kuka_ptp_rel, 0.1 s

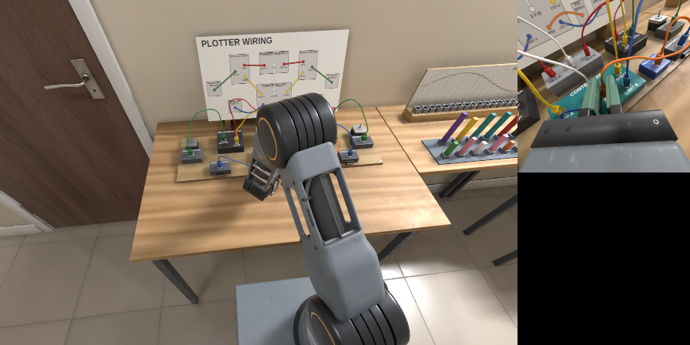R joints -17 44 119 56 -67 165, 572 6 82, 80 -56 -22, -57 -82 0, 11. Torso joints 471. Base. Head -7 52. Camera 15 158 692, 62 -7 -78, -11 -99 0

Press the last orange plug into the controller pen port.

PTP_REL {A1 -0.01, A2 0.41, A3 -0.18, A4 -0.07, A5 -0.13, A6 0.20}
GRIP(0.0)
